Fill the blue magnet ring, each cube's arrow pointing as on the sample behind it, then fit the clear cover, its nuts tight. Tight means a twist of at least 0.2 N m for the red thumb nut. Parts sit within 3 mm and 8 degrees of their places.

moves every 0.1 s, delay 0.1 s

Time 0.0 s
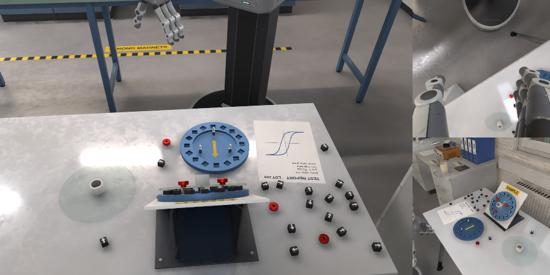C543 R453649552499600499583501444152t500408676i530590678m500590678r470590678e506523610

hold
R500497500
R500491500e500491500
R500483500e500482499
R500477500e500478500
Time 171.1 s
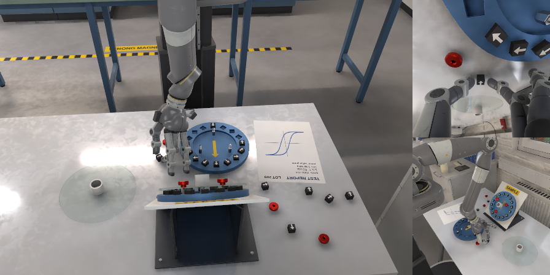C543 R462709453469590468561493421027t500473676i530610668m500524678r470610668e483557436

Ri500510492r500512491
Ri500506495r500509493
Rr500505496
Ri500502498
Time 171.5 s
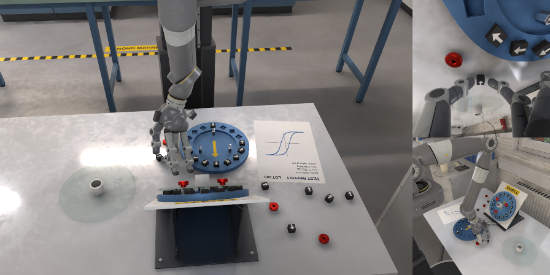C543 R462709453469590468561493421028t500473676i530623658m500525678r470624658e483557436

Ri500501499
R500500500501500499500
R499500499504500495500
R498500498508500491500
R497499498510501488500
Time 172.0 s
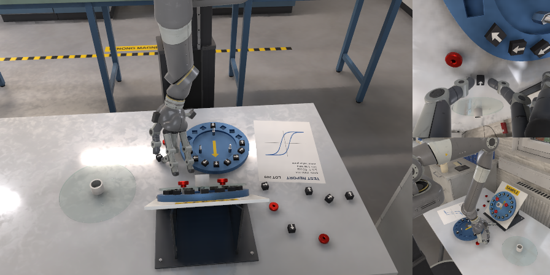C543 R462709453473592472560494421028t500473676i530624657m500525678r470624657e480555436

R496498498511501487500
R496498498512500487500
R497499497512500487500
R497499498510500489500
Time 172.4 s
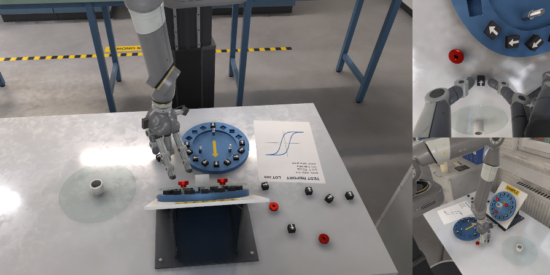C543 R461709452490599488559496419028t500473676i530624657m500525678r470624657e465546439

R496499498507500492500
hold
R500500500501500498500
hold
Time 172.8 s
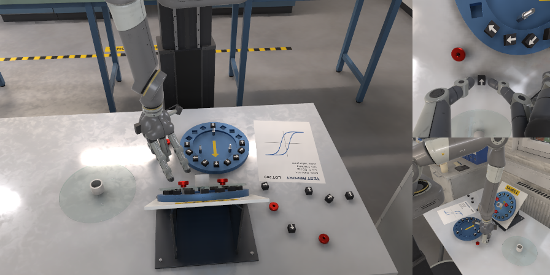C543 R460709452500600497559498419028t500473676i530624657m500525678r470624657e454543443

hold
Rt500504500m500495500
hold
Rt500504500m500494500
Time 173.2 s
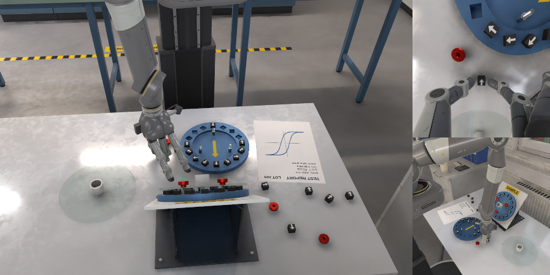C543 R460709452500600497559497419025t500475676i530624657m500523678r470624657e453543444

Rt500504501m500494500
Rt500504501m500494500
Rt500505500m500494500
Rt500501499m500498499
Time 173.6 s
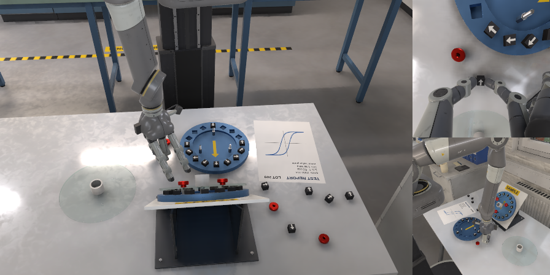C543 R460709452500600497559497419015t500479676i530624657m500517679r470624657e453543444

Rt500505497i500497502m500491496r500499501
Rt500510496i500493506m500484493r500495504
Rt500513495i500493506m500481491r500491508
Ri500492506
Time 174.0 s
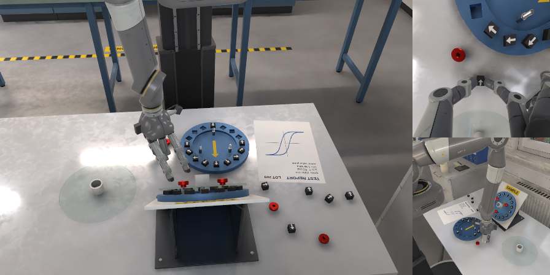C543 R460709452500600497559497419013t500479676i530620660m500516678r470621660e453543444

Ri500492506m500482492r500492506
Ri500492506r500492506
Ri500492505r500492505
Ri500492505r500492505
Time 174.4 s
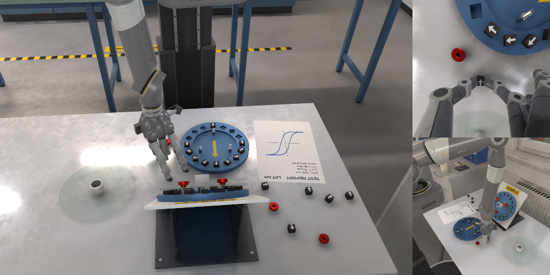C543 R460709452500600497559497419012t500480676i530611667m500515677r470612668e453543444

R500498500i500492505r500495503
R499491499i500492505r500494503
R498483499i500492504r500494503
R499476500500499500500
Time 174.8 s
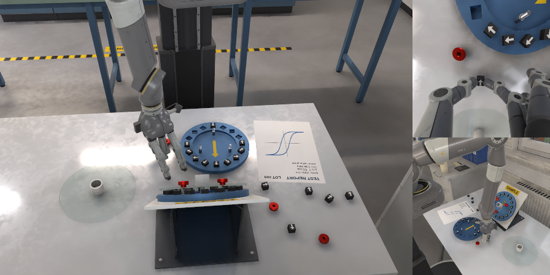C543 R460706451500600497559497419012t500480676i530602673m500515677r470603672e453541444

R501472504501498499500r500495503
R510474511501496499500i500497501r500495502
R519480519501495499500
R526490523500494499500
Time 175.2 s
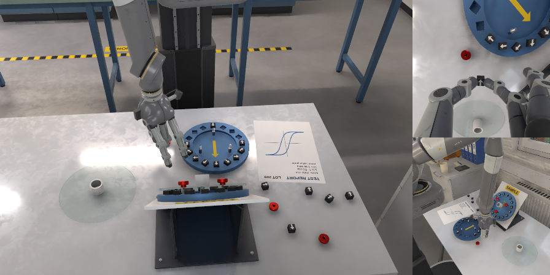C543 R463695455501600497562497422012t500480676i530596676m500515677r470597676e455530448

R529498524500494498500r500498501
R528501524501494498500
R525501522501495499500e511507494
R523503520501496499500e510509494
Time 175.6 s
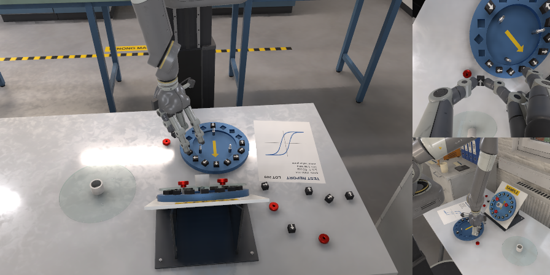C543 R474693465504600498569496428012t500480676i530595676m500515677r470595676e461529446

R521505517501496499500e512511493
R518508513500497499500e511514492
R514511510500498499500e508517492
R509513506
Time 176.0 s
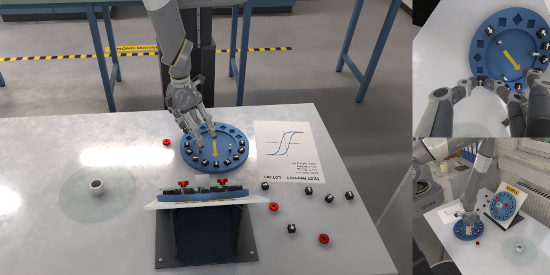C543 R483696472505600499573496431012t500480676i530595676m500515677r470594677e466534443

R504514501500499499500
R501513499
R500511501
hold
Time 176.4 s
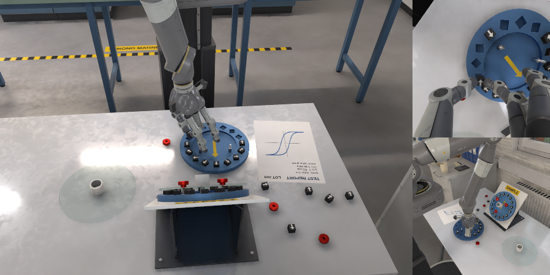C543 R485702473506600499573495432012t500480676i530595676m500515677r470594677e467541440

R500501500
hold
hold
R499503501
R498505501
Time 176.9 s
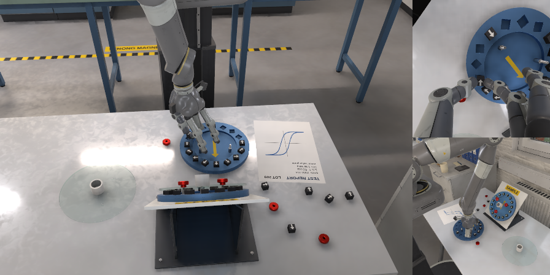C543 R485703473506600499573495432012t500480676i530595676m500515677r470594677e467543440

R498505501
R499503500
R499502500
R498501500
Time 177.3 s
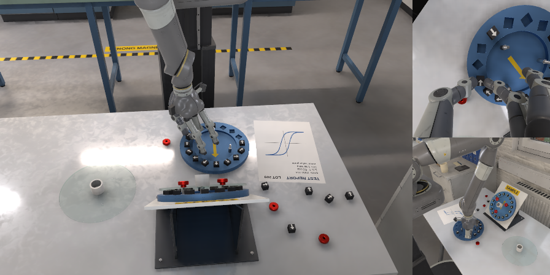C543 R484705473506600499573495432012t500480676i530595676m500515677r470594677e466545439

R498501500500500501500
R499500500500500502500
R499500500500500503500
R500501500500500503500
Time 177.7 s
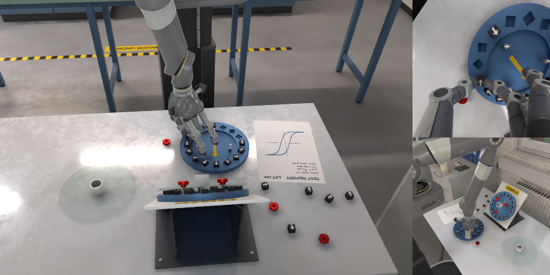C543 R484705473505600499573496432012t500480675i530595676m500515677r470594677e467546439

hold
R499500500500500501500
hold
hold
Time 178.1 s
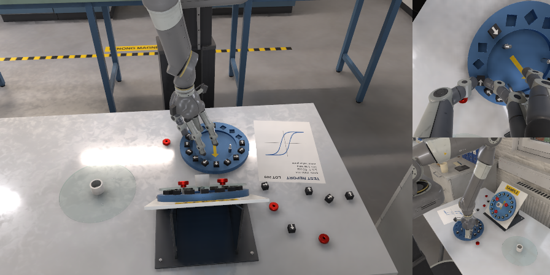C543 R484706473502600499573498432012t500480675i530595676m500515677r470594677e471546438

Rt500510496m500487495
Rt500503499m500495499
Rt500499500m500501500
Rt500498500m500502500
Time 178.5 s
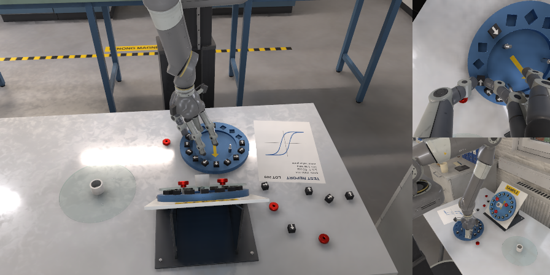C543 R484706473502600499573498432013t500480675i530595676m500516678r470594677e471546438

Rt500496500m500502499
Rt500495500m500503500
Rt500495500i500514493m500506500r500515492
Ri500520489m500506500r500517491
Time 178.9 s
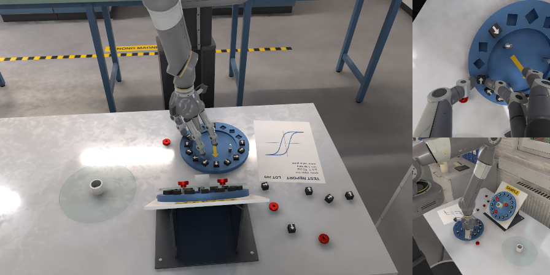C543 R483706473502600499573498432019t500477676i530595676m500519678r470594677e471546438

Ri500520488r500517490
Ri500516489r500516489
Ri500511491r500514490
Rr500510492
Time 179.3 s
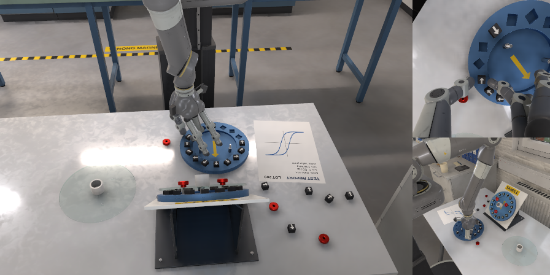C543 R484706473502600499573498432028t500473676i530617664m500524678r470614666e471546438

Ri500504496r500505495
Rr500503497
Rr500504496
R500499500r500503497
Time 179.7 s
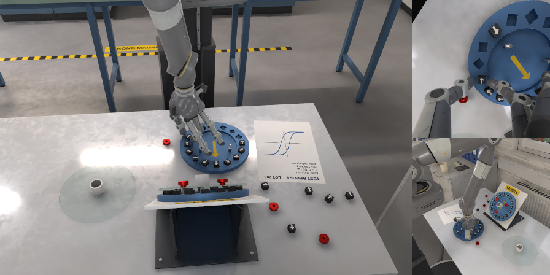C543 R484706473502600499573498432028t500473676i530624657m500524678r470621661e471546438

R500492500r500503497
R501483500
R506477497r500503497
R513477492500501500500
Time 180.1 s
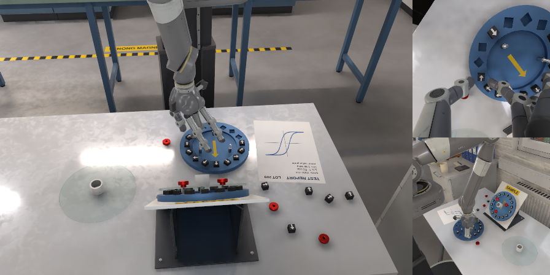C543 R484700473502600499573498432028t500473676i530624657m500524678r470620661e472542439

R525483485r500503497
R535491478500501501500r500503497
R540497475500502501500r500506494
R541501476500502500500
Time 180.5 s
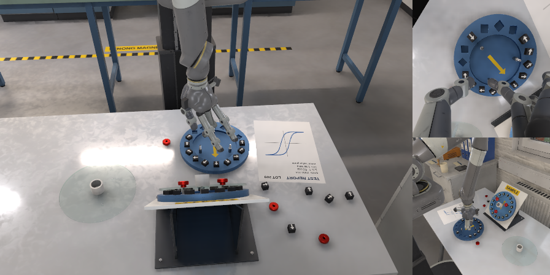C543 R496694466501600499572499431028t500473676i530624657m500524678r470618663e484531441

R541502475
R540502475499502500500
R541502474499502500500
R541502474500502500500
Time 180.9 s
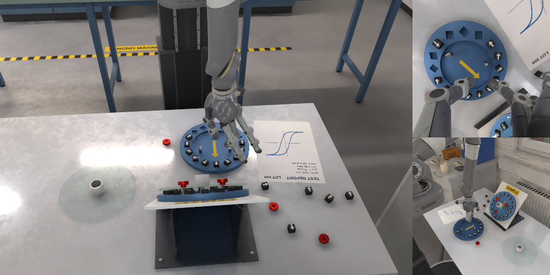C543 R514695455501600498570498428028t500473676i530624657m500525678r470619662e503529444

R542501474500502500500
R542501475499502500500
R542501475499502500500
R542501474500502500500
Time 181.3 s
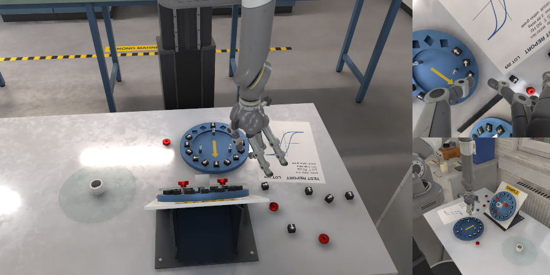C543 R533696443500600498567498426028t500473676i530624657m500525678r470619662e522530450

R541500475500502500500
R541499476499502500500
R542500476499503500500
R543501476e534516520
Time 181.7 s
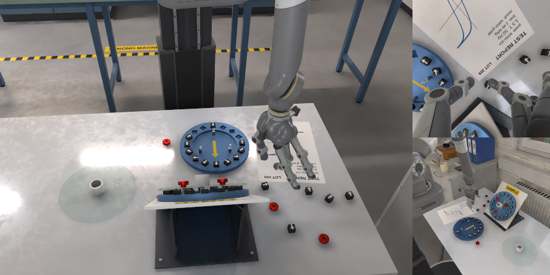C543 R551696432500600498565499424028t500473676i530624657m500525678r470619662e539533458

R542501476499502500500e531518519
R541501478499502500500e526519517
R539500479499502500500e521519514
R538499480e518519512
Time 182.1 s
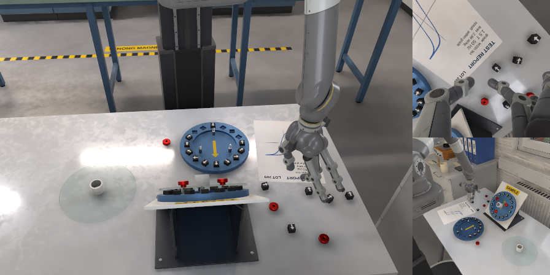C543 R570696422500600498562499422028t500473676i530624657m500525678r470619662e553541466

R535499481499501499500e514518509
R531500483499501499500
R527503484499501499500
R524507485
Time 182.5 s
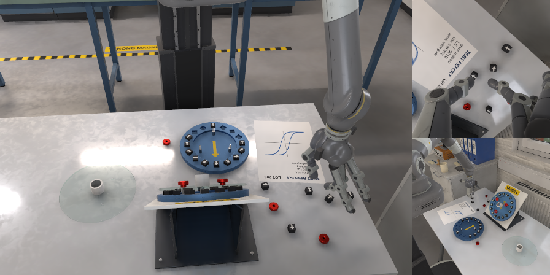C543 R585696414500600498561498420028t500473676i530624657m500525678r470619662e559550470

R518513489499501500500
R512517494
R506518498
R501517499
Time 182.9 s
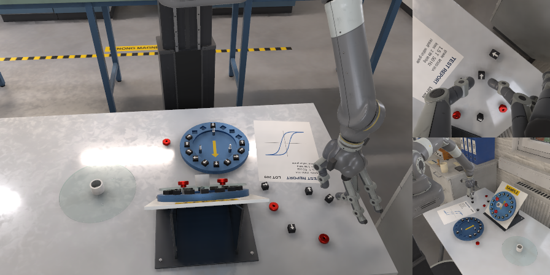C543 R592702410499600497560498420028t500473676i530624657m500525678r470619662e561561471

R500515500
R500512501
R500506500
hold
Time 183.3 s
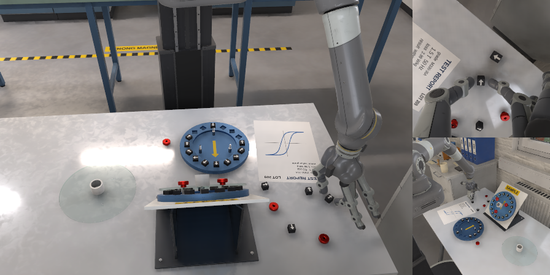C543 R592709410500600497560498420028t500473676i530624657m500525678r470619662e561567470

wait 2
Rt500504500m500497500
Rm500496500
Rt500504500
Rt500504500m500496500
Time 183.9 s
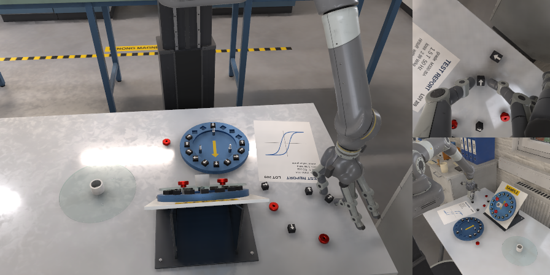C543 R592709410500600497560497420024t500475676i530624657m500523678r470619662e561567470

Rt500504500m500496500
Rt500504500m500496500
Rt500504500m500496500
Rt500499500m500499500
Rt500504498i500498502m500493497r500504496
Rt500509496i500495505m500486494r500501499
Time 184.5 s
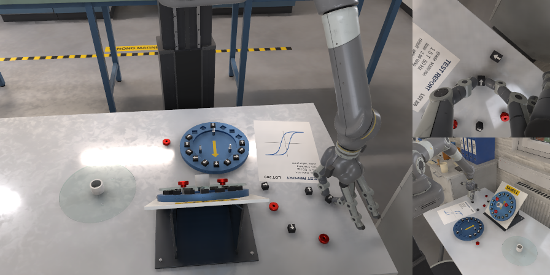C543 R592708410500600497560497420015t500480676i530624657m500518678r470619662e561567470

Rt500512495i500493506m500482492r500497503
Ri500492506r500494504
Ri500492506m500484494r500494504
Rt500511496i500492506r500494504
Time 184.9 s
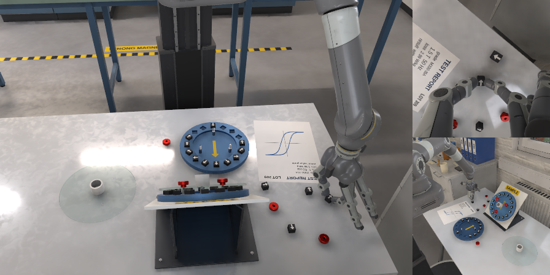C543 R592709410500600497560497420012t500481675i530617663m500516677r470615665e561567470

Ri500492505r500492505
R500499500i500492505r500492505
R500491500i500492505r500493504
R500481500500501500500i500492505r500494503
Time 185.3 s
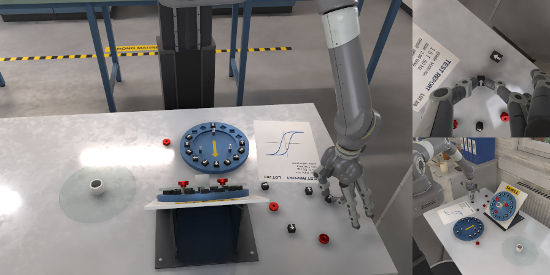C543 R592708410500600497560497420012t500481675i530608669m500516677r470606671e561567470

R499473501500507500500i500492505
R497471503500513500500i500494503r500495502
R491476509501515500500r500495502
R485484515501516501500
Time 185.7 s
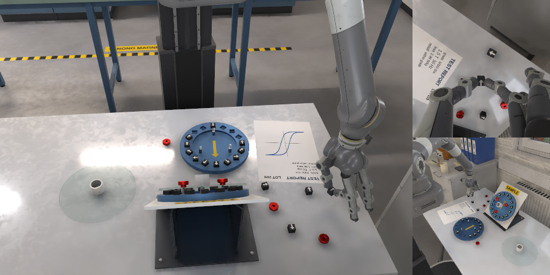C543 R592698410500600496551497414012t500481675i530599675m500516677r470600674e562557472

R481491517500517501500i500498501r500497501
R480496518500517501500
R481499518500517501500e505490511
R483500517500516501500e505492511
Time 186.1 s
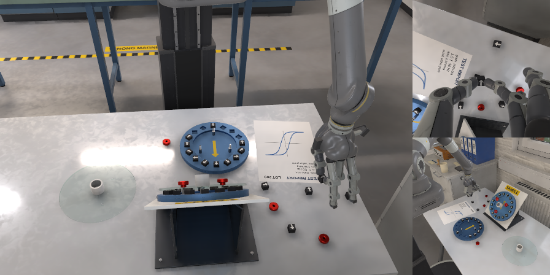C543 R584693418499600497527497404012t500481675i530597676m500516677r470595676e563547476

R484499517500516501500e504492509
R484499516500517501500e504493508
R485501516500517500500e504494508
R485501515500516500500
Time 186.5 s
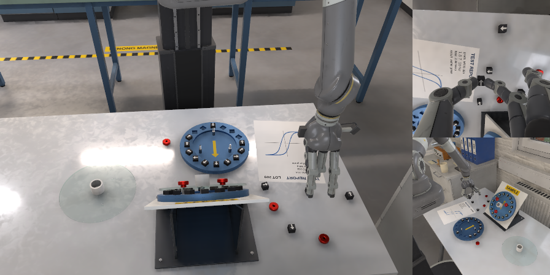C543 R577693425497600497502497400012t500481675i530596676m500516677r470595676e565543480

R485500515500516501500
R485499516501516501500
R486500516500516501500
R486500515500517501500
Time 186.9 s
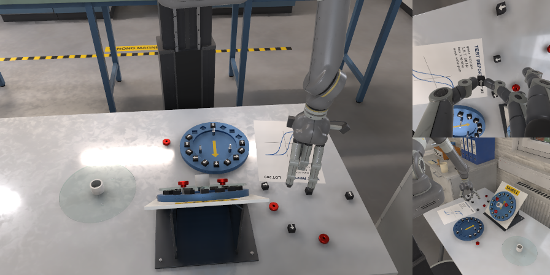C543 R570693432496600498477497403012t500481675i530596676m500516677r470595676e566541483

R486501514500517500500
R486501513500516500500
R486501513500516501500
R487501514500516501500
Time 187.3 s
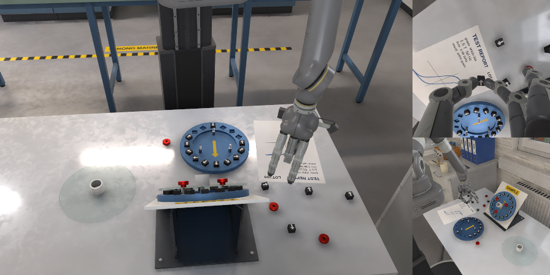C543 R564694437495600499453497412012t500481675i530596676m500516677r470595676e567539485

R487500515499516501500
R486499515499516500500
R486499515500517500500
R486500514500517501500
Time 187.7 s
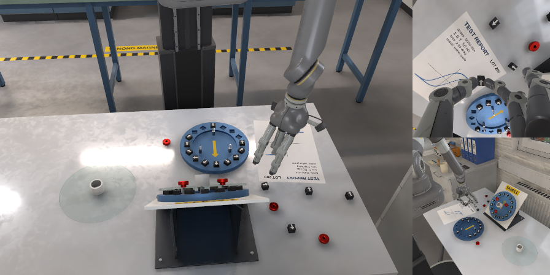C543 R559694444494600499432495427012t500481675i530596676m500516677r470595676e567537487

R486501514500516501500e502499504
R486501514500516500500e500498502
R485500514499517500500e499497501
R485499513499517501500
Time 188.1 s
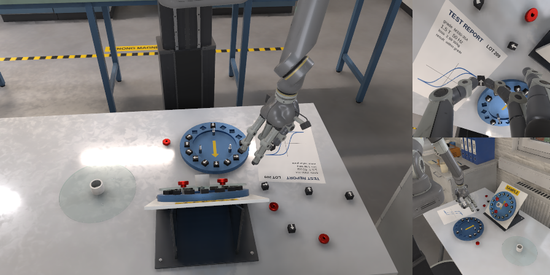C543 R552694450494600500416495447012t500481675i530596676m500516677r470595676e567536488

R486500514500516501500
R485501515500516500500
R484500514499516500500
R485500514499516501500
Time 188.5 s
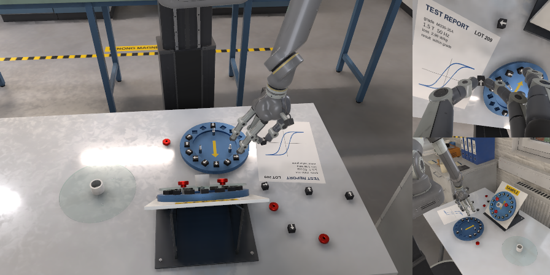C543 R546694456493600501405494470012t500481675i530596676m500516677r470595676e566534488

R486500514500517501500
R486501515500517501500
R485501514499516500500
R484500515499516500500
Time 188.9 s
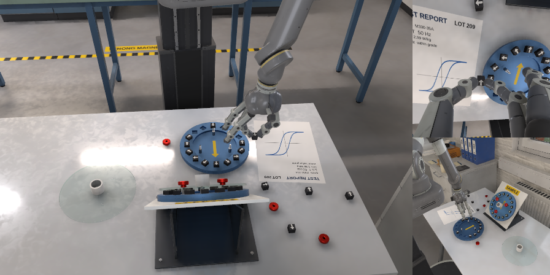C543 R539694462493600502400493496012t500481675i530596676m500516677r470595676e566534488

R484500516499517501500
R485501516499517501500
R484501517499516500500
R481500518499516500500
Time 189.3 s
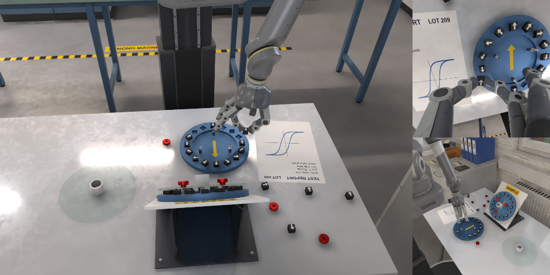C543 R532694468493600502403492521012t500481675i530596676m500516677r470595676e568536490

R480499518499516501500
R480499517500517501500
R481501518500517500500
R481503518499516500500
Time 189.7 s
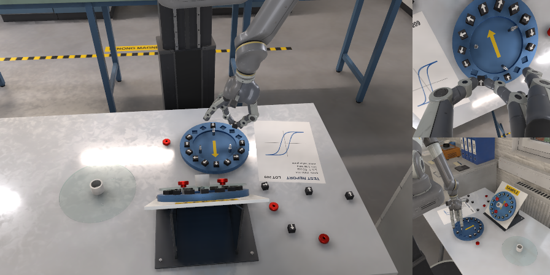C543 R524694476493600503411492545012t500481675i530596676m500516677r470595676e570538492

R483506518499514501500
R487510516499512501500
R491514511500508500500
R495515506500504500500
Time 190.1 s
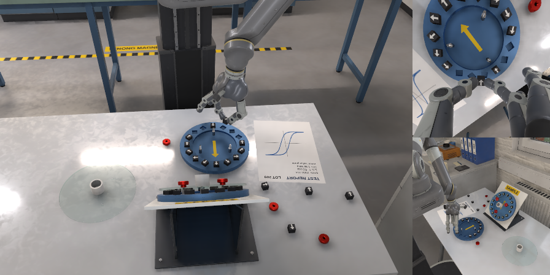C543 R516697484493600503424493564012t500481675i530596676m500516677r470595676e573545493

R497514502500502500500
R498511501
R499506500
hold
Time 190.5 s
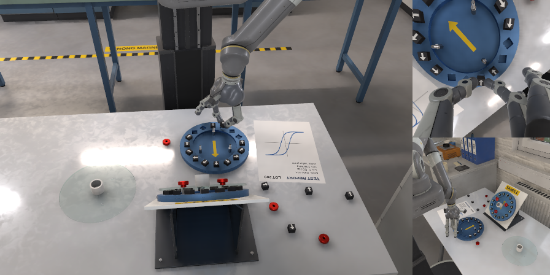C543 R514703485493600503427493567012t500481675i530596676m500516677r470595676e574553493

hold
hold
R499501500
R499502500501500501500
R500502500
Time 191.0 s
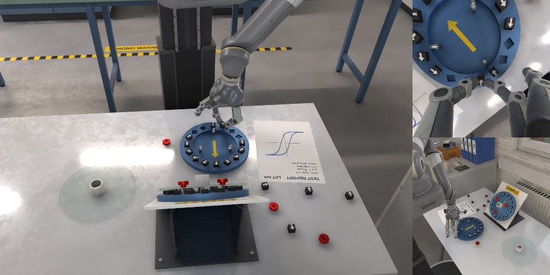C543 R514704485493600503426493567012t500481675i530596676m500516677r470595676e574554493

R500502500
R500502501
R501501501
R502501501
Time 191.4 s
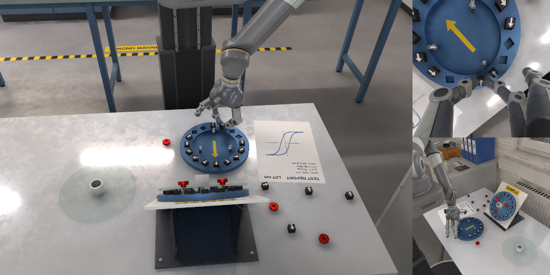C543 R514705485492600504427491567012t500481675i530596676m500516677r470595676e574554492

R501501501500500499500
R500501501500501497500
R499500500500501496500
hold
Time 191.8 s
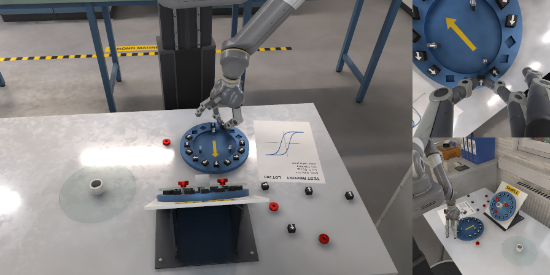C543 R515705486494600504427493568012t500481675i530596676m500516677r470595676e574555492

hold
Ri500499500m500483493
hold
Rt500508497m500487495
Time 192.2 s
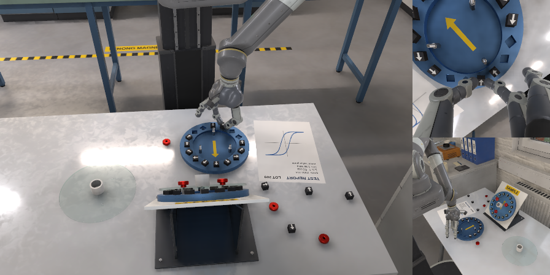C543 R515705486496600504427494568012t500481675i530596676m500516677r470595676e573556491

Rt500503499i500501500m500495498
Rt500499500m500501500
Rt500498500m500502500
Rt500497500m500503500
